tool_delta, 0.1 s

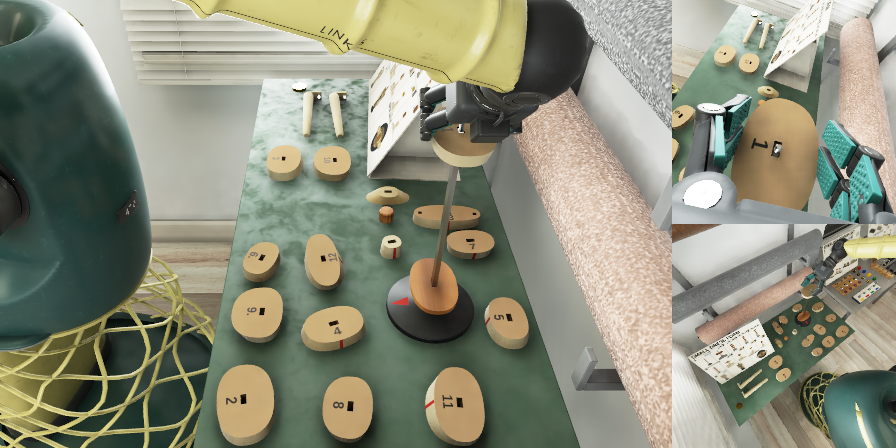R 157 354 597, 0 70 72, 100 0 1, 76. Base. Camera 698, 0 66 75, 100 -1 0

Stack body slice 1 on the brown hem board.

R497500502500500500489
